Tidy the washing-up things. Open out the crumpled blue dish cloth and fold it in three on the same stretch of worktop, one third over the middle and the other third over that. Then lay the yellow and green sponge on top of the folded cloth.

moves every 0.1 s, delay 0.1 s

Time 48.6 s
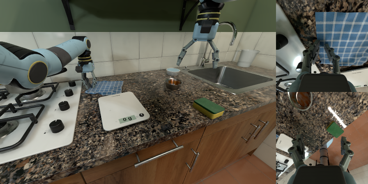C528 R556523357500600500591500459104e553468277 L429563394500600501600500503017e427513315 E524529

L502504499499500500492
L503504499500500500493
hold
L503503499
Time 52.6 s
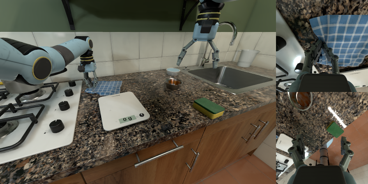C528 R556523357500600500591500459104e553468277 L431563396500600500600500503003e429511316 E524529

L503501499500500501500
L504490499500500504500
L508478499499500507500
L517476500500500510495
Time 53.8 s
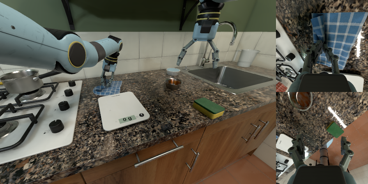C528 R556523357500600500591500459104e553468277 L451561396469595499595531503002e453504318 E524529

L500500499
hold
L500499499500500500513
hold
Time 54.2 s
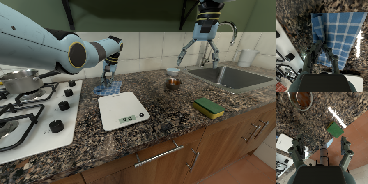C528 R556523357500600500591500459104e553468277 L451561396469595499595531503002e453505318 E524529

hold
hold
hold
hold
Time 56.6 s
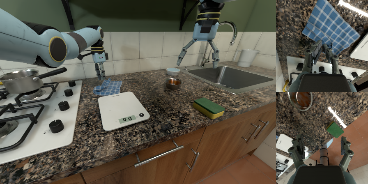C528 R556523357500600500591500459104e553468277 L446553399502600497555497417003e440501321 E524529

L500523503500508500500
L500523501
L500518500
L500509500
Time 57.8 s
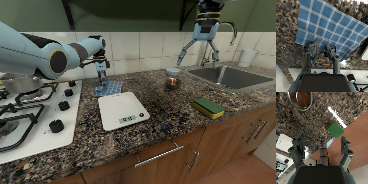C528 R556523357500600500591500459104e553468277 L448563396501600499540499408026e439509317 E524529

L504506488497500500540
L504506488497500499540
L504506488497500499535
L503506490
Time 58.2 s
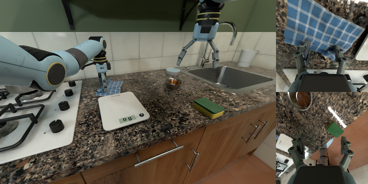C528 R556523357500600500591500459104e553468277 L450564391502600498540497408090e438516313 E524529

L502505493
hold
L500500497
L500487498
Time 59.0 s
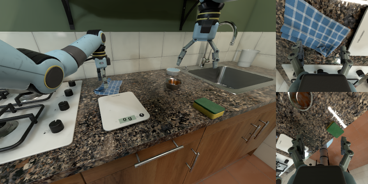C528 R556523357500600500591500459104e553468277 L451555389503600497545496411104e437515314 E524529

L503482504505469499500
L503484504505468498500
L504484504505468498500
L504484504505467499500
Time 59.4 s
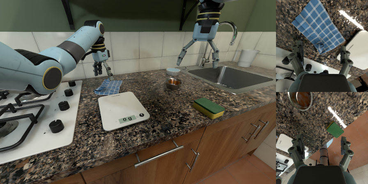C528 R556523357500600500591500459104e553468277 L453547390504600506579500438104e436516313 E524529

L504485504505469499500
L503491502503482499500
L501497500501494499500
hold
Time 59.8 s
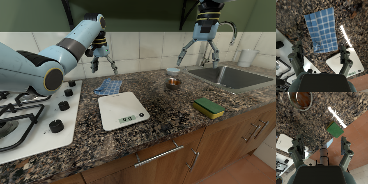C528 R556523357500600500591500459104e553468277 L454541392501599514597502475104e437517313 E524529

hold
L497503504500498501460
L494507508500496501460
L494508510499495500460
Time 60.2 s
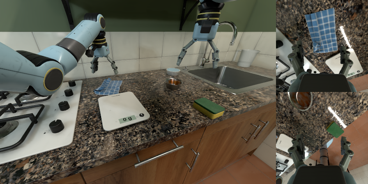C528 R556523357500600500591500459104e553468277 L454542393501599514597502477102e437516313 E524529

L494508510499494500460
L494507510500494500460
L494507509500495500460
L494508509500495501460
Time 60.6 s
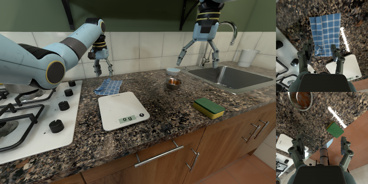C528 R556523357500600500591500459104e553468277 L451546397500599512599502485050e438513315 E524529

L494508510500494501500
L494508510500494500500
L494507510500495500500
L494508509500495501500
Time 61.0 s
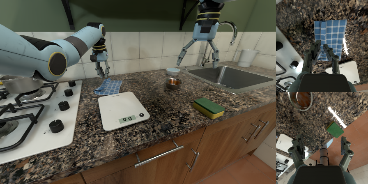C528 R556523357500600500591500459104e553468277 L448550402499599511600502494009e439508318 E524529

L495510508500495501500
L497517506500496500500
L498524503
L499523501
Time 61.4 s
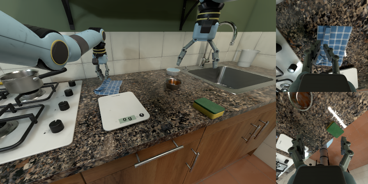C528 R556523357500600500591500459104e553468277 L446555406498599510600502501009e441503320 E524529

L499518500
L500509500
L500503500500500500497
hold
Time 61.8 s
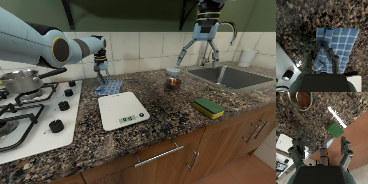C528 R556523357500600500591500459104e553468277 L446562406498599511600502501009e442502321 E524529

hold
L500502499500500501506
hold
hold
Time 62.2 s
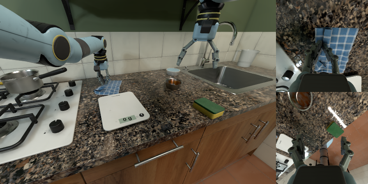C528 R556523357500600500591500459104e553468277 L446563406497599510600503501003e442501321 E524529

hold
L508503499500500499540
L515503499500500498540
L517503499500500498540
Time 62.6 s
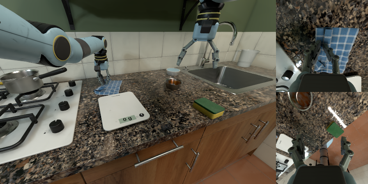C528 R556523357500600500591500459104e553468277 L448562406498599511600502501019e444501321 E524529

L515504499500500498540
L513504499500500497540
L510504499500500497530
L507503500
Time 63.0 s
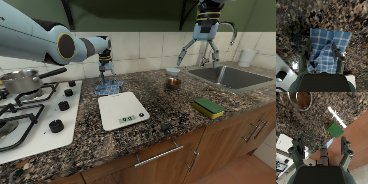C528 R556523357500600500591500459104e553468277 L453563406500599510600500501068e445500321 E524529

L504502500500500498500
hold
L500500500
L500489499
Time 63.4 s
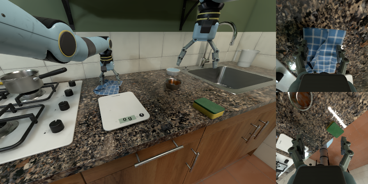C528 R556523357500600500591500459104e553468277 L455563406502599510600498502084e446499322 E524529

L500475498
L499467493501504500500
L498466485500507501500
L496468475500511502500
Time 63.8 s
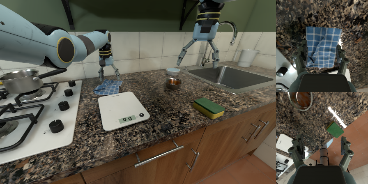C528 R556523357500600500591500459104e553468277 L455554405502599511600498499084e444503320 E524529

L496472471499513502500
L498484479499509501500
L499494492
hold
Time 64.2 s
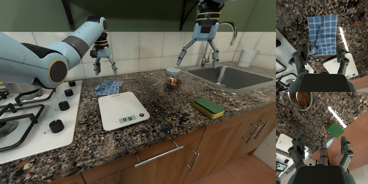C528 R556523357500600500591500459104e553468277 L454543396501599512599501484084e439513315 E524529

hold
L496502500499487500460
R500499499 L493504500499474499460
L492505501499469498460
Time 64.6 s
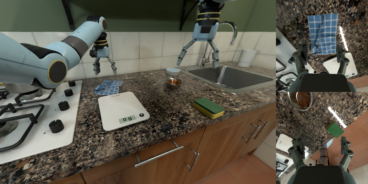C528 R556523357500600500591500459104e553468277 L454544395501599510600500491084e439513315 E524529

L492505501499469498460
L492504501498469499460
L492504501498469499460
L493505501499469499473
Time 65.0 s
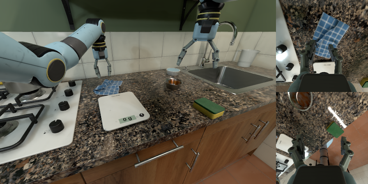C528 R556523357500600500591500459104e553468277 L450546396499600508593498538034e438512316 E524529

L492505501499469499500
L492505501499469499500
L492505501499469499500
L492505501499469499500
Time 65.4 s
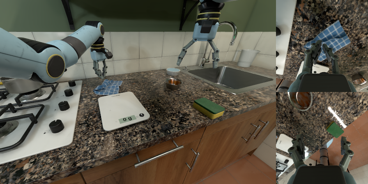C528 R556523357500600500591500459104e553468277 L447549397497600505565498576004e438510317 E524529

L492504501499469498500
L492504501499469498500
L492505501499469499500
L493505501499469499500
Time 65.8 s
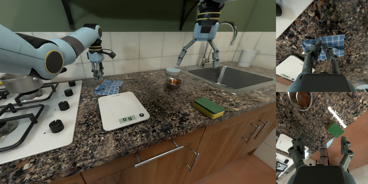C528 R556523357500600500591500459104e553468277 L443551397498600502523499597004e436508318 E524529

L494505501499469499500
L494507501499471499500
L496510501499475499500
L501516502500486499500
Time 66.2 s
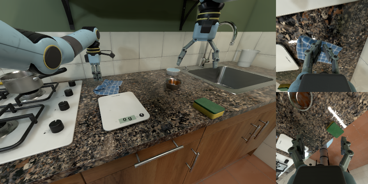C528 R556523357500600500591500459104e553468277 L440554398500600499477501597004e436505319 E524529

L507521503
L509520503
L510513503
L506506502
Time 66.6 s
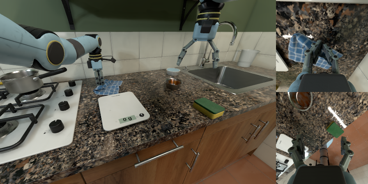C528 R556523357500600500591500459104e553468277 L442562399501600499465502594004e438503320 E524529

hold
L500503500500500500500
hold
hold
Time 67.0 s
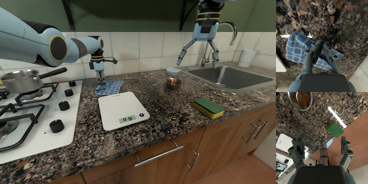C528 R556523357500600500591500459104e553468277 L444563400501600499465501594004e440501321 E524529

L503503493499500500540
L505503487499500500540
L505503485499500500540
L504503486498500499540
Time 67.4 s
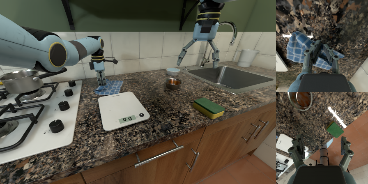C528 R556523357500600500591500459104e553468277 L445563398501600499465501594014e439506319 E524529

L504504487498500499540
L503504488499500500540
L503505487499500500540
L504505488499500500534
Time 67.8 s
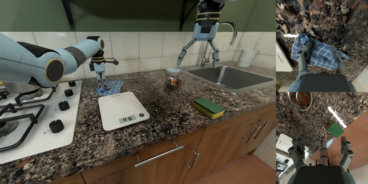C528 R556523357500600500591500459104e553468277 L447563393501600498464502593068e437513315 E524529

L503504489
L502503491498501499500
L501503493
L500500496
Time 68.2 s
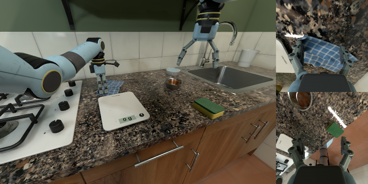C528 R556523357500600500591500459104e553468277 L448564389501600497465503594104e436518312 E524529

L500487498499500500500
L500473500499501500500
L502469501501508500500
L504475501502517501500
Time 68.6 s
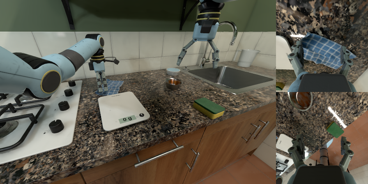C528 R556523357500600500591500459104e553468277 L448557388501600497467503594104e435516313 E524529

L505482501503525502500
L506486503504530501500
L506488503505532501500
L507488503505532502500
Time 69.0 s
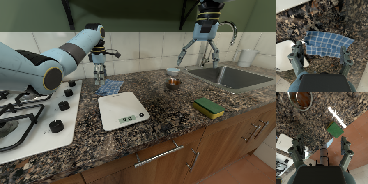C528 R556523357500600500591500459104e553468277 L450550389499600502499498600104e436516313 E524529

L507489502505532502500
L507488503505532501500
L507488503505532501500
L507489503505529501500
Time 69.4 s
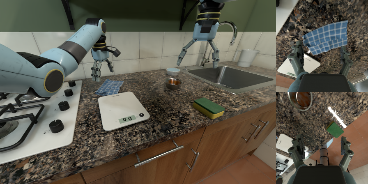C528 R556523357500600500591500459104e553468277 L453545391500600510547492588104e437517312 E524529

L504494501503518501500
L501498500
hold
hold
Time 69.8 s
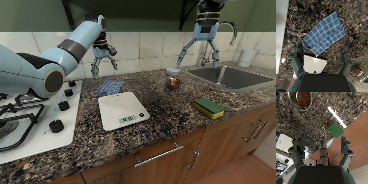C528 R556523357500600500591500459104e553468277 L455543392501599514570489571104e437518312 E524529

L499503498498493500460
L498506497497486499460
L497507497497483499460
L497508497497483500460
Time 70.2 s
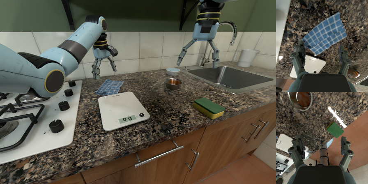C528 R556523357500600500591500459104e553468277 L455544391501599512562490578091e438518312 E524529

L497508497497483500460
L497507497497483499460
L497507497497483499460
L497507497496483499473
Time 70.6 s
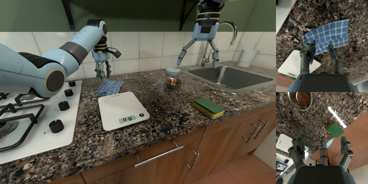C528 R556523357500600500591500459104e553468277 L453548390499600507540494592034e438517312 E524529

L497507497496483499500
L498507497497483500500
L498508497497483500500
L498509497497485499500
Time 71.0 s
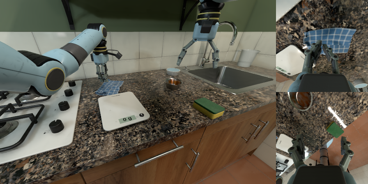C528 R556523357500600500591500459104e553468277 L452551389499600501514499599004e438517313 E524529

L498516498498490499500
L499524498
L500525498
L500519499
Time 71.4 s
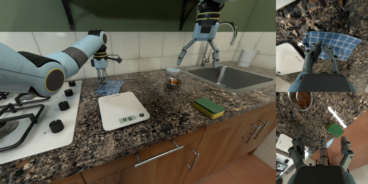C528 R556523357500600500591500459104e553468277 L452559388500600498499502600004e438518312 E524529

L500510500
hold
hold
hold
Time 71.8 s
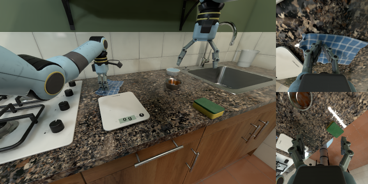C528 R556523357500600500591500459104e553468277 L452563388500600498499502600004e438519312 E524529

L500503492500500500540
L500503486501500500540
L499504484500500500540
L499504486500500500540
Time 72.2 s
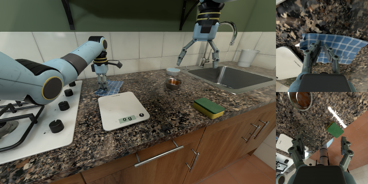C528 R556523357500600500591500459104e553468277 L452563385500600500499500600020e435523308 E524529

L500504487499500500540
L500504488498500500534
L500504490
L500504493
